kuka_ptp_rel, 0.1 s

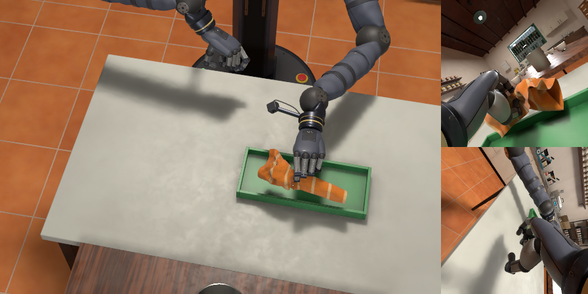R joints 85 45 -83 124 73 -54 -8, 466 -46 100, 35 -1 -94, 12 99 3, 29, tips 16 16 107, 16 77 108, 6 43 74, -10 40 66, -21 39 59. L joints 52 25 -48 76 -11 -35 61, 796 167 96, 73 -4 -68, -68 4 -73, 0, tips 19 -31 106, 20 -48 107, 6 -45 63, -10 -43 56, -22 -41 51. Torso joints 629. Base. Camera 1687 90 1616, -54 -7 -84, -11 99 -1

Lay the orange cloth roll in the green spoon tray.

R: GRIP(29.0)
L: PTP_REL {A1 0.13, A2 -0.22, A3 0.12, A4 -0.85, A5 -0.47, A6 0.97, A7 0.25}
